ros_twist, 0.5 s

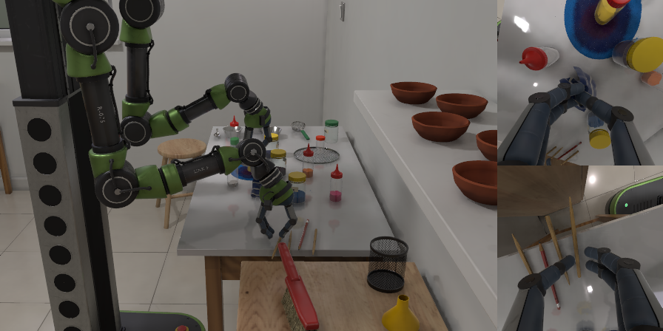R 487 -102 36, 0 0 -100, -98 18 0, 14, tips 0 -16 145, 12 15 146, -12 15 147. L 416 281 127, 0 1 -100, 89 45 0, 0, tips 0 2 141, 12 -3 143, -12 -7 145. Base. Camera 507 -1347 728, -7 93 -37, 100 7 -1

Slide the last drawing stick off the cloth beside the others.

right_twist: {linear: {x: -0.026, y: -0.006, z: 0.040}, angular: {x: 0.00, y: 0.00, z: 0.00}}
right_gripper: {position: 0.017}
right_thumb: {thumb_x: 0.000, thumb_y: -0.004, thumb_z: 0.000}
right_index: {index_x: 0.000, index_y: 0.005, index_z: 0.000}
right_middle: {middle_x: 0.000, middle_y: 0.003, middle_z: 0.000}
left_twist: {linear: {x: -0.016, y: -0.071, z: 0.086}, angular: {x: 0.00, y: 0.00, z: -0.11}}
left_gripper: {position: 0.000}
left_thumb: {thumb_x: 0.000, thumb_y: 0.000, thumb_z: 0.000}
left_index: {index_x: 0.000, index_y: 0.000, index_z: 0.000}
left_middle: {middle_x: 0.000, middle_y: 0.000, middle_z: 0.000}
cmd_vel: {linear: {x: 0.000, y: 0.000}, angular: {z: 0.000}}
